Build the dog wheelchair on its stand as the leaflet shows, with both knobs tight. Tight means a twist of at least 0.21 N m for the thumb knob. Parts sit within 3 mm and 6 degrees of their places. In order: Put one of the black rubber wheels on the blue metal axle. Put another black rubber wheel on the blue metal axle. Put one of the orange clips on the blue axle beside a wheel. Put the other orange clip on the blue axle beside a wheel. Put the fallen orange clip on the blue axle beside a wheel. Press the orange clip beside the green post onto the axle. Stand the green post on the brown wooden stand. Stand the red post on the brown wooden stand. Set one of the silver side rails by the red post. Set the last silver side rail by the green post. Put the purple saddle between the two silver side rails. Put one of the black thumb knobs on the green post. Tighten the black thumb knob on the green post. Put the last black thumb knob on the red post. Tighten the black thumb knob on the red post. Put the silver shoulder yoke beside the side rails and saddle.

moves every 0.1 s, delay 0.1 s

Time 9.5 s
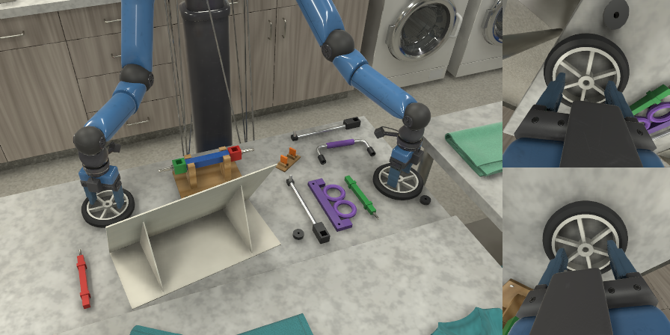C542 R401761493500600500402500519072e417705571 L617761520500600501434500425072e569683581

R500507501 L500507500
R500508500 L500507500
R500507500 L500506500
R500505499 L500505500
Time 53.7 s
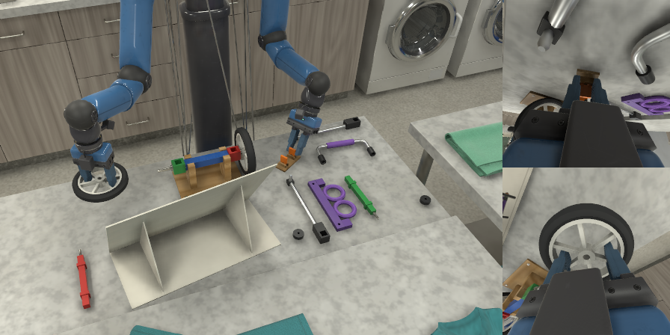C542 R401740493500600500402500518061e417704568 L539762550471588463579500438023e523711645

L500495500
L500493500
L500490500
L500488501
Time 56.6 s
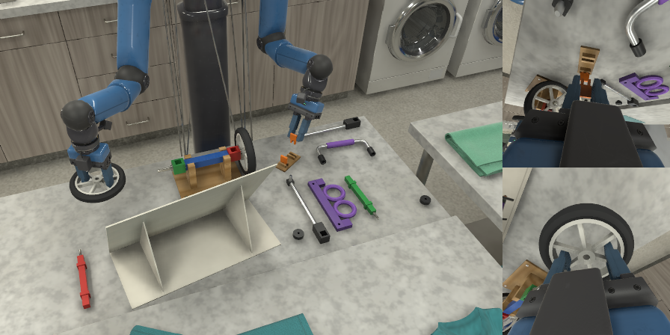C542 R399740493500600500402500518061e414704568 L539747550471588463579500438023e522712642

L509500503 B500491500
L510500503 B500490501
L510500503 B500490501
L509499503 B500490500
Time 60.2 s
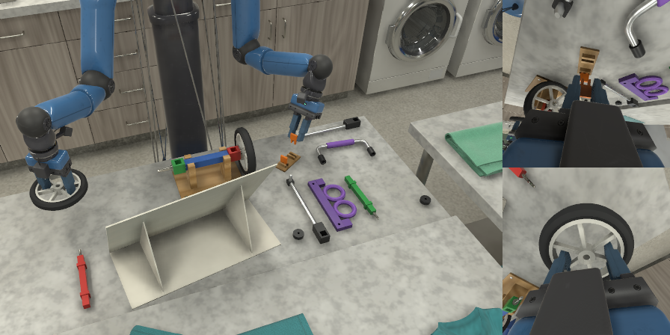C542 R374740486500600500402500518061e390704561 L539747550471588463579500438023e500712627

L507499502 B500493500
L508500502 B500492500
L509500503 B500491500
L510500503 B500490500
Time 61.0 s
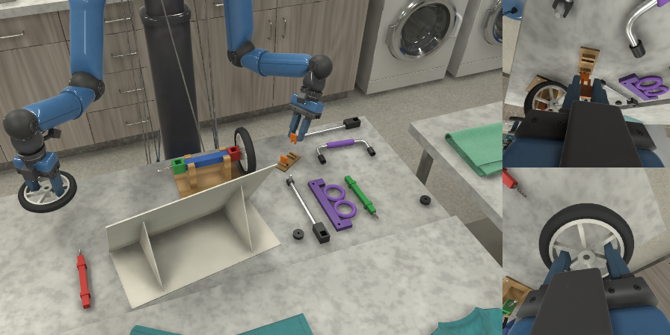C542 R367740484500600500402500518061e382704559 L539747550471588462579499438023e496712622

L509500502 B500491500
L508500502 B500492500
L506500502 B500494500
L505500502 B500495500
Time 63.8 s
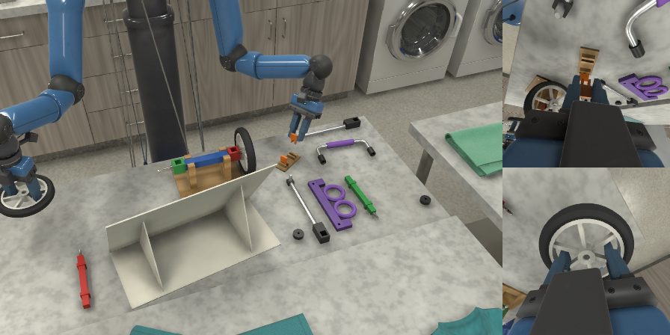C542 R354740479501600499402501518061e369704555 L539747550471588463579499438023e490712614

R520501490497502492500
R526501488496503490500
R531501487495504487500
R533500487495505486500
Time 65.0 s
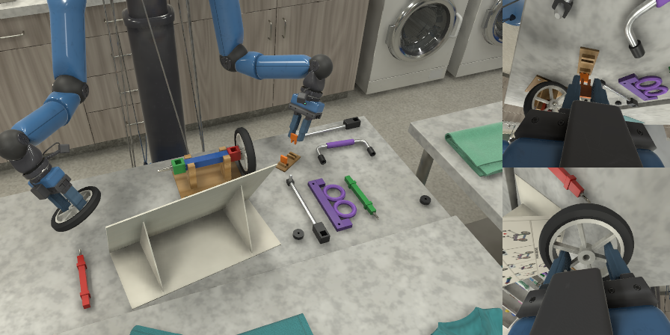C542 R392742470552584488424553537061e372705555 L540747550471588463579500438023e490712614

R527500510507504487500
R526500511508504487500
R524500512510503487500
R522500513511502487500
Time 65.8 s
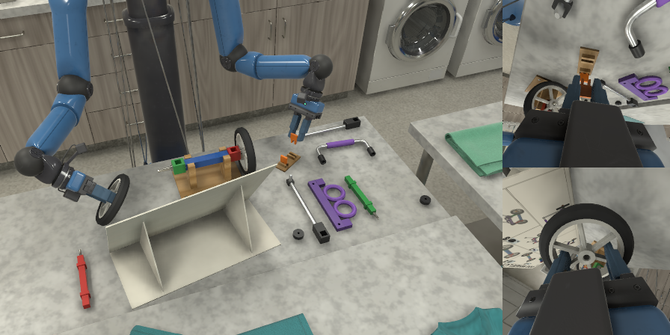C542 R414743480581559501453563561061e374706559 L540747550471588463579500438023e490712614

R517500519513499489500
R516501519512498489500
R514500519512498490500
R511500520513498490500
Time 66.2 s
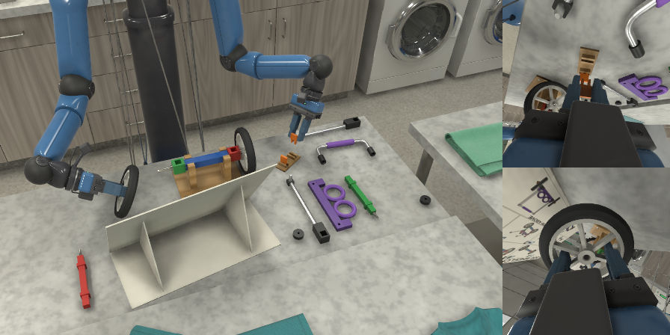C542 R422744489589543512462558572061e375707561 L540747550471588463579500438023e490712614

R509499520512497490500
R508499519512497490500
R508499519512496490500
R507499519512496490500
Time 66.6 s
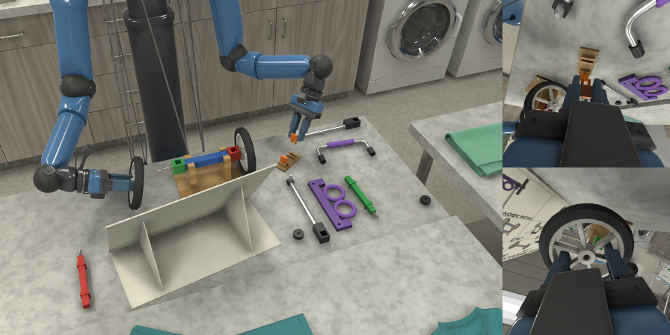C542 R426744498594526522467548581061e375707561 L540747550471588463579500438023e490712614

R506499518511496490500
R506501517510496491500
R507502514508497493500
R508502511506498496500
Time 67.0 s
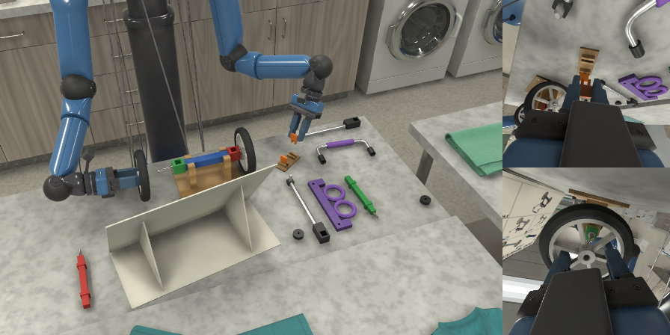C542 R429744505595507531469538587061e376707560 L540747550471588463579500438023e490712614

R508502508504499497500
R507503505
R506503503
R505502502
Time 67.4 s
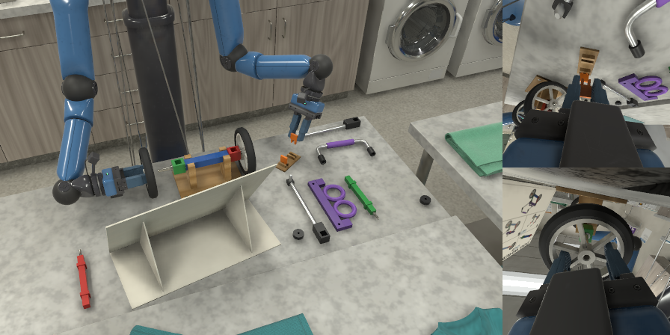C542 R433745509594500533469534589061e377707560 L540747550471588463579500438023e490712614

hold
R501500501
hold
hold
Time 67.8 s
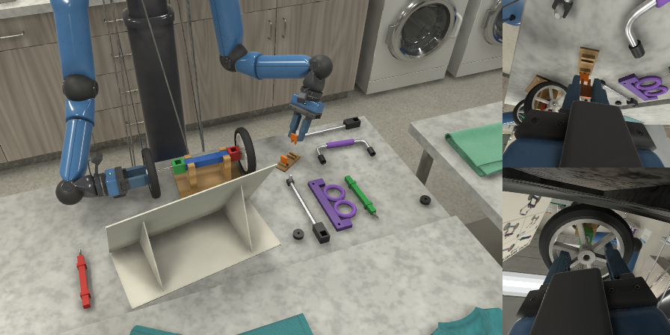C542 R434746510594500533469534589061e377707560 L540747550471588463579500438023e490712614

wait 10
R500499500
hold
hold
R501499500
R502499500
R502499500
R502498501
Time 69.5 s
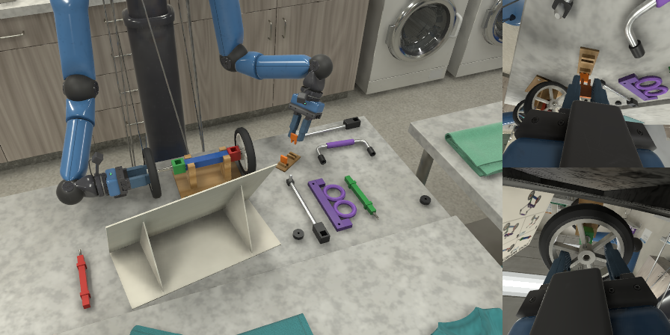C542 R435746510594500533469534589061e377707560 L540747550471588463579500438023e490712614

R502498501
R502499501
R503499501
R503499502500499500500
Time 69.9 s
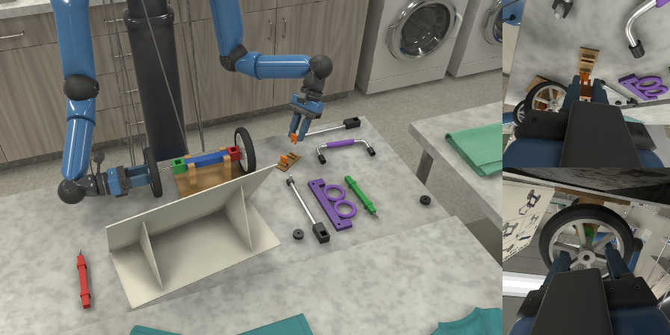C542 R436745510594500533469534589061e378707561 L540747550471588463579500438023e490712614

R504499502
R504500501
R503500501
R503499501
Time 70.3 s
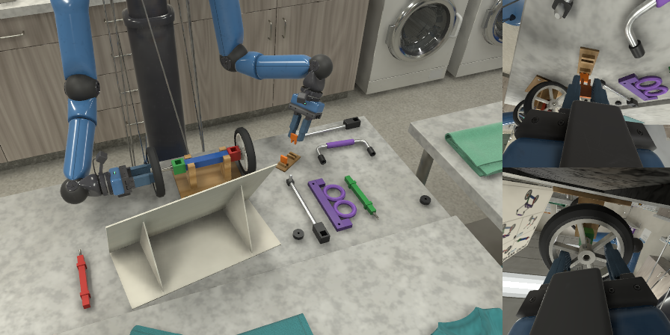C542 R437745511594500534468534588061e378707561 L540747550471588463579500438023e490712614

R503499502
R503499502
R504499501
R504499501
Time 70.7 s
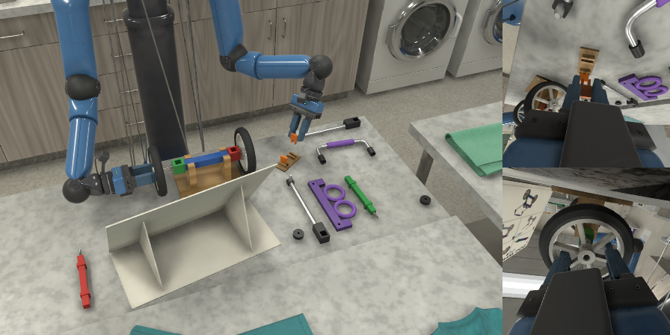C542 R439745511594500534468534588061e379707562 L540747550471588463579500438023e490712614

R504499502
R504499502
R504499502
R504500501
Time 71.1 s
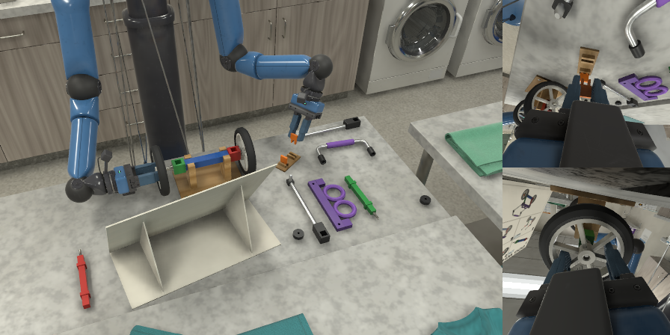C542 R441745512594500534468534588061e379708562 L540747550471588463579500438023e490712614

R504500501
R504499502
R504499502
R504500501
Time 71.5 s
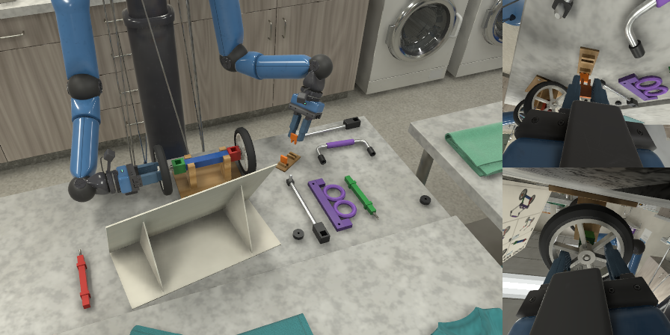C542 R442745512594500534468534588061e380708563 L540747550471588463579500438023e490712614

R504500501
R503499502
R503499502
R503499502
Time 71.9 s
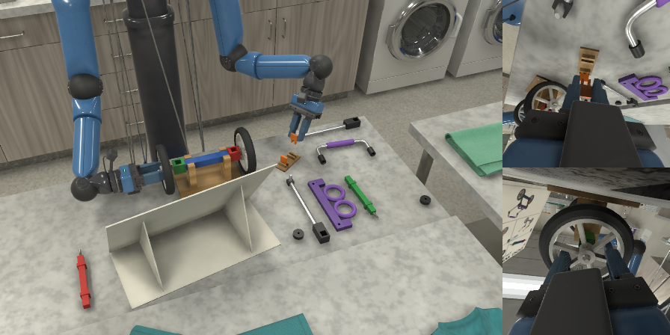C542 R444745513594500534468534588061e380708563 L540747550471588463579500438023e490712614

R503499501
R503499501
R503499501
R503500501
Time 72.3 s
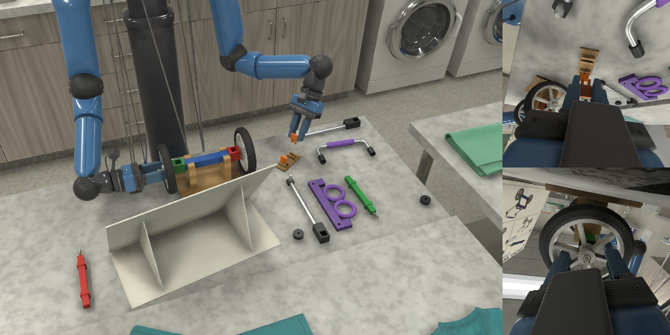C542 R445745513594500534468534588061e380708564 L540747550471588463579500438023e490712614

R502500501
R501499501
R501499501
hold
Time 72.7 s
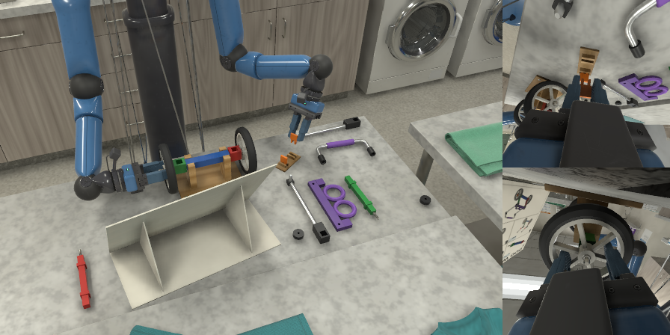C542 R446745514594500534468534588061e381708564 L540747550471588463579500438023e490712614

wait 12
R500499501500500500514
R500499501500500500511
R500500500
hold
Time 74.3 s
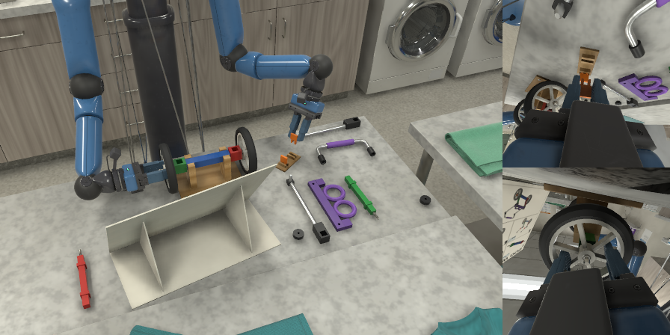C542 R446745514594500534468534588061e381708565 L540747550471588463579500438023e490712614

hold
hold
hold
hold
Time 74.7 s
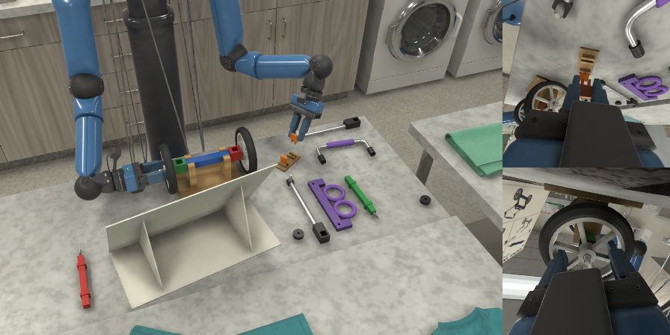C542 R446745514594500534468534588072e381708564 L540747550471588463579500438023e490712614

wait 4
R499500500
R497500499
R494500498
R492500497
R490499497
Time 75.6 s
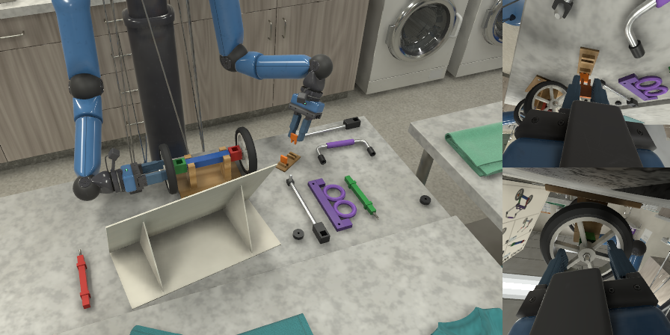C542 R445745513594500534468534588072e380708564 L540747550471588463579500438023e490712614

R489498497500501501500
R491494496500503502500
R493490496499504503500
R495485496498506506500
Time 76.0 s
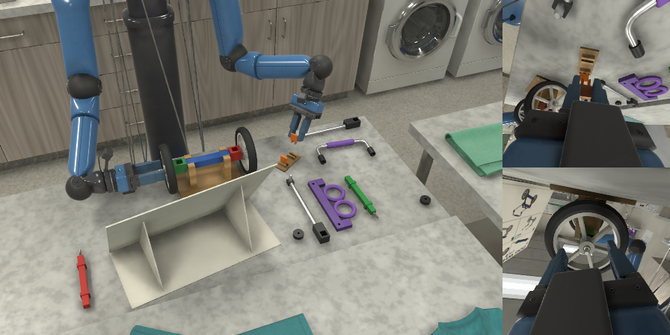C542 R440744512595502532470534589072e379708565 L540747550471588463579500438023e490712614

R496482496498508508500
R496479496499508508500
R497477497499508508500
R497480497498508507500
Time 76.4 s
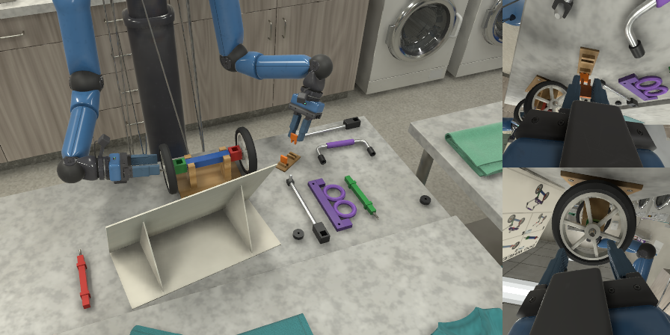C542 R438736510597513521476533591072e377711575 L540747550471588463579500438023e490712614

R497484498498507506500
R498489498499505504500
R499493498500503502500
R499497499500501501500
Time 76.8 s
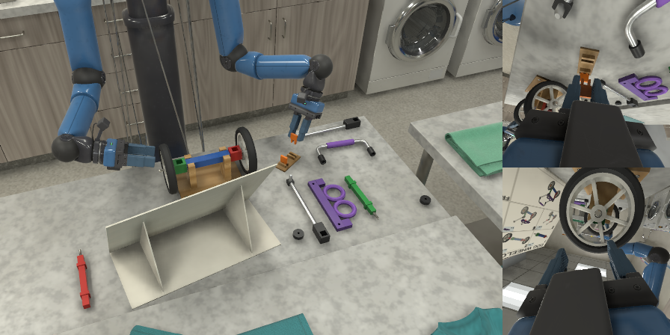C542 R437729509597523511482533593072e377712582 L540747550471588463579500438023e490712614

hold
R500500500
hold
hold
R500497501 L500500500
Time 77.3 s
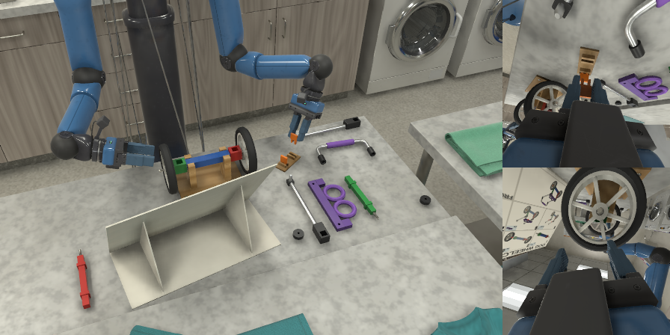C542 R437728508597524510483533593072e377712583 L540747550471588463579500438023e490712614

R500494500e500494501 Le499494501
R500490500e500489500 L500501500e498489501
R500487500e500486500 Le498486501
R500485501e500484501 Le498485502
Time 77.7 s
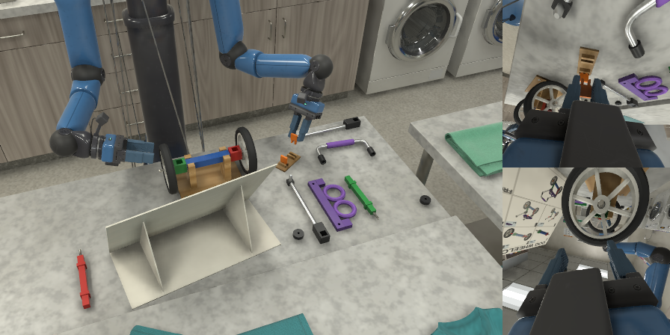C542 R437725508597524510483533593072e377709583 L540748550471588463579500438023e490709614

R500483500e500482501 Le498482501
R500481500e500481500 Le498481501
R500481500e500481500 Le498481501
R500482500e500481501 Le499482501
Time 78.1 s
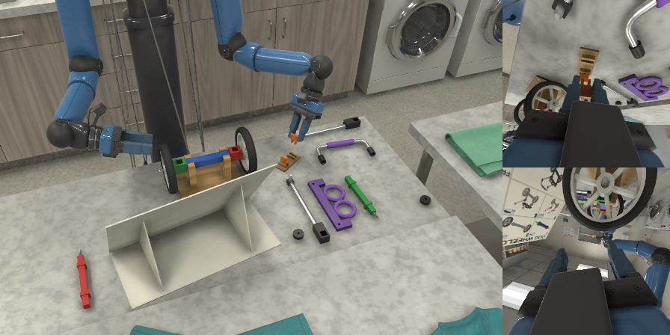C542 R437717508597524510483533593072e377702583 L540748550471588463579500438023e489702615

R500483500e500483501 L500499500e499483501
R500485500e500485501 Le499485500
R500488500e500488501 Le500488500
R500492500 L500499501
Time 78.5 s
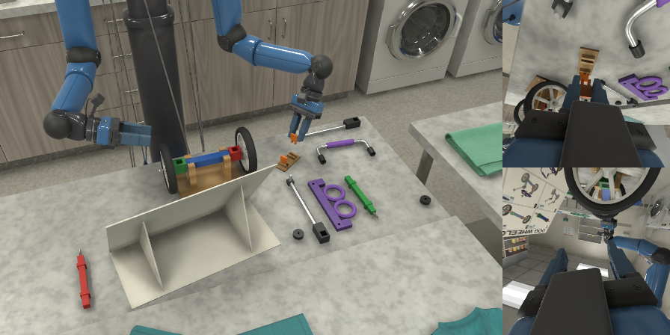C542 R437710508597524510483533593072e377694583 L540747550471588463579500438023e489694615

R500495500e500496501 Le500496500
L500499500
hold
hold
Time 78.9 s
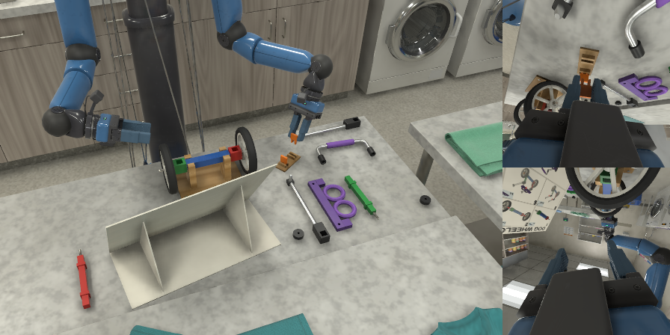C542 R437708508597524510483533593072e377692583 L540747550471588463579500438023e489692615

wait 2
L498499500 B500501500
L497499500 B501503500
L495500501 B502504500
L494500501 B502506500
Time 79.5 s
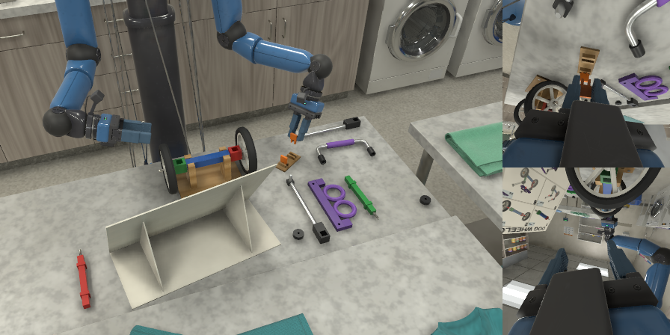C542 R438708508597524510483533593072e378692582 L539747550471588463579499438023e489692615

L493500500 B502508500
L491500500 B503509500
L489500501 B503510500
L488500500 B503511500
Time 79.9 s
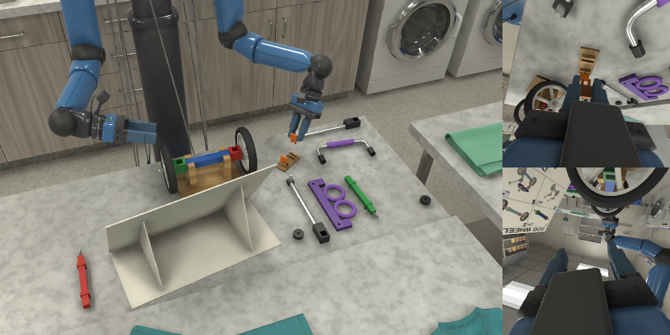C542 R442708508597524510482533593072e381692582 L539747550471588463579500438023e490692617

L487500500 B504513500
L486500501 B505513500
L486500501 B505514500
L485500500 B504515501
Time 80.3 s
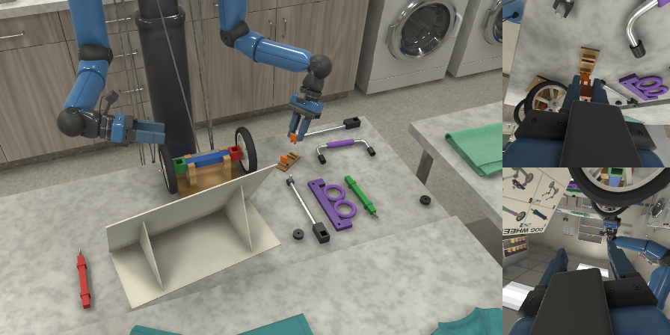C542 R447708508597524510483533593072e387692582 L539747550471588463579499438023e491692619

L484500500 B504515501
R500500501 L484499501 B505515500
L484499501 B505515500
L484500501 B505515500
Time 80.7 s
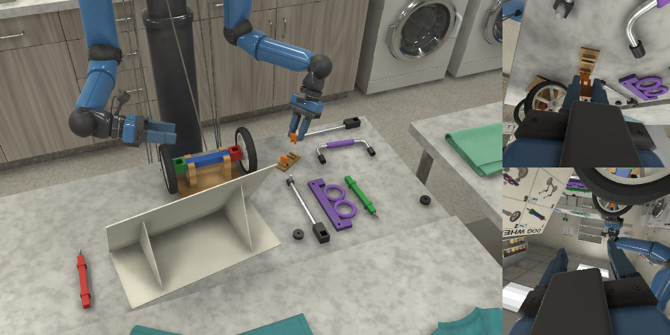C542 R455708508597524510482533593072e394692582 L539747550471588463579499438023e494692623

L485500501 B504514500
L486499500 B504514500
L486499500 B504513500
L487500501 B504512500
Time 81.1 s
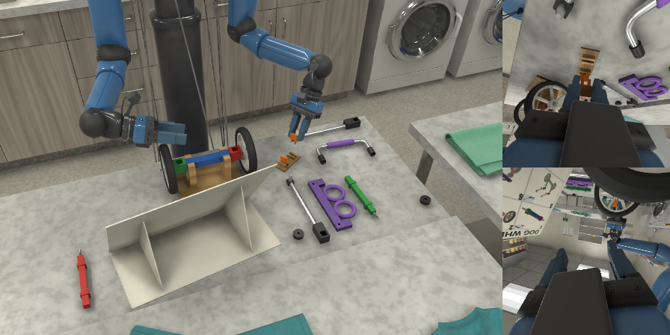C542 R461708507597524510482533593072e401692582 L539747550471588463579499439023e497692626

L489500501 B504511500
L490499500 B503509500
L491500500 B502508500
L492500501 B502507500
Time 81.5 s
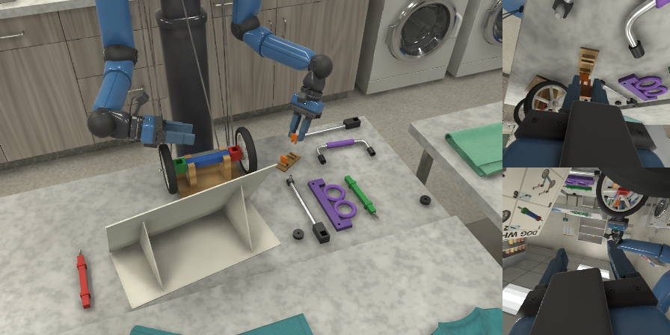C542 R466708507597524510482533593072e406692581 L540747550471588463579500439023e500691629

L494499501 B502505500
L497499500 B501503500
hold
L499500500
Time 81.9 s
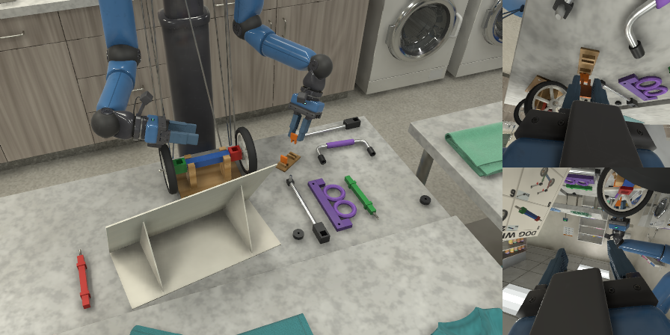C542 R468708507597524510482533593072e408692581 L540747550471588462579499439023e501691630

hold
hold
hold
L500500500
L498499499500502500500
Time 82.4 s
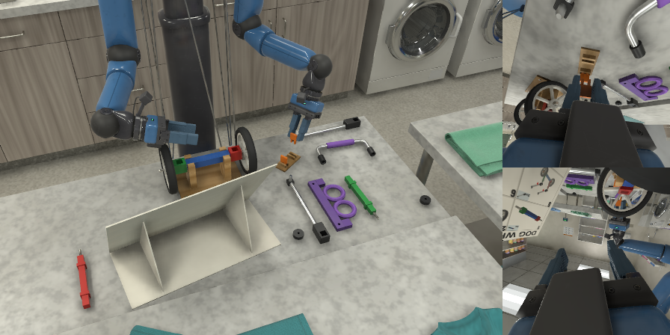C542 R468708507597524510482533593072e408692581 L539747551471588462579499438023e501691630

L495497497500503500500
L490495495500506500500
L486494493500509500500
L483492491500511500500
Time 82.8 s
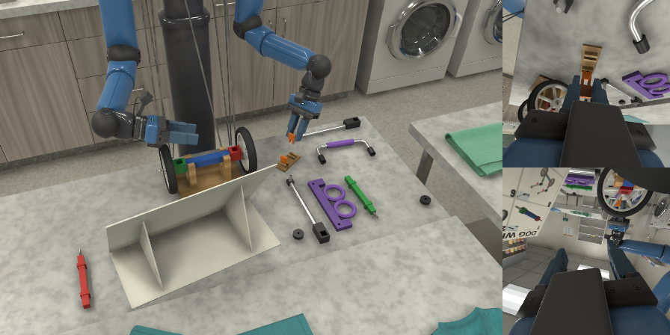C542 R468708507597524510482533593072e408692581 L537746549469588464575499434023e502691630

L480490490500513501500
L477488489500515501500
L476488488500516500500
L476489488500516500500
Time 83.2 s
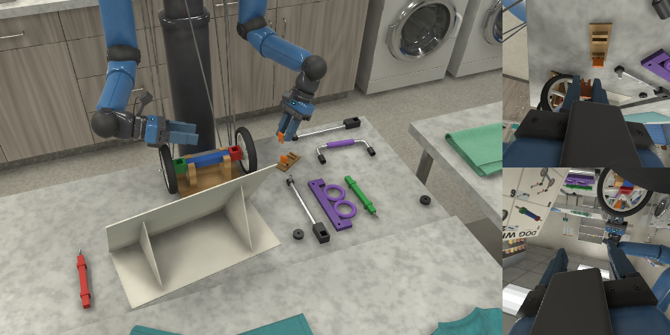C542 R468708507597524510482533593072e408692581 L528742545463588471561500421023e506692629

L475490489500515501500
L477492490500513501500
L480495491500511500500
L483497493500508500500
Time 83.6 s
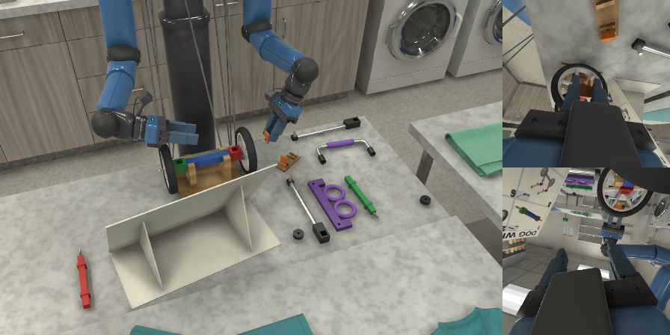C542 R468708507597524510482533593072e408692581 L517738540457588481541500409023e510692624

L485499495500505501500
L488501495
L490503496500501500500
L492503497
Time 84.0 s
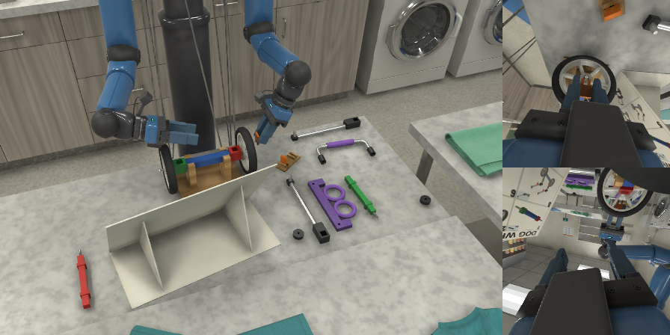C542 R468708507597524510482533593072e408692581 L510738537456588484534500406023e511692622

L494503498
L496502499
L497502499
hold
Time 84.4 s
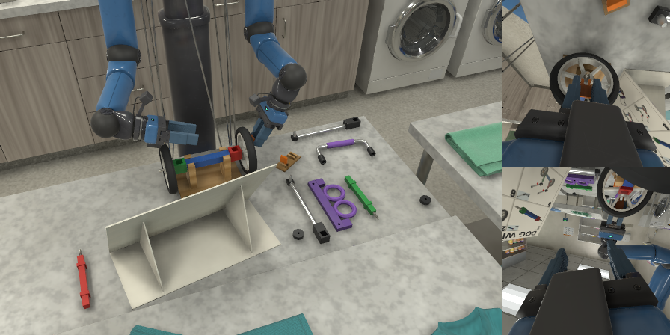C542 R468708507597524510482533593072e408692581 L508739536456588485533500406023e511692622

hold
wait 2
L499499500
L499499499
L499500499
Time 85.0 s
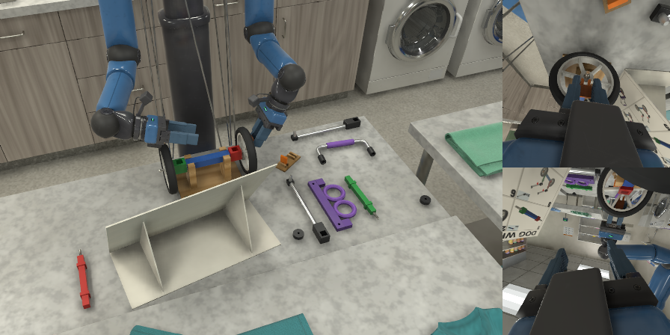C542 R468708507597524510482533593072e408692581 L507739536456588485533500406023e511692622

L499501499
L498500499
L499500499
L500501499
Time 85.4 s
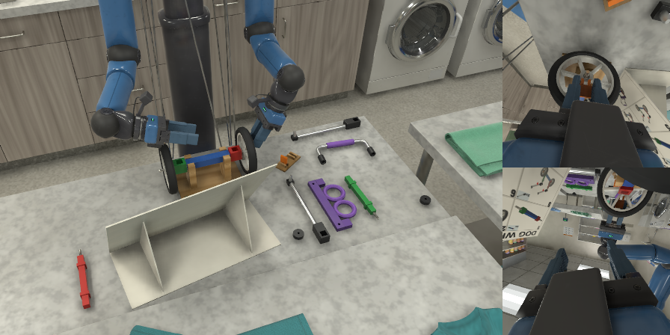C542 R468708507597524510482533593072e408692581 L506739535456588485533500406023e511692621

L500502500
L500502500
L500502500
L500502500
